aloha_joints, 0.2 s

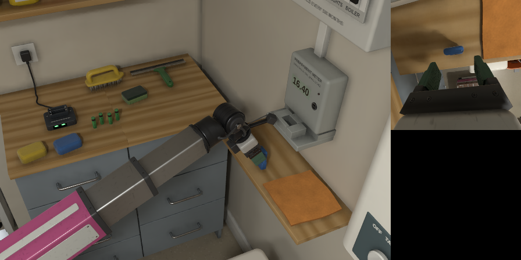R joints -10 105 132 153 -5 -76 10, 814 140 979, 49 0 -87, 0 -100 0, 71. Camera 279 -674 1888, 30 70 -65, 92 -39 0
[-0.176, 1.840, 0.132, 0.153, -0.088, -1.329, 0.175, 0.76]

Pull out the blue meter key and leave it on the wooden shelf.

[-0.185, 1.885, 0.115, 0.136, -0.091, -1.375, 0.180, 0.76]
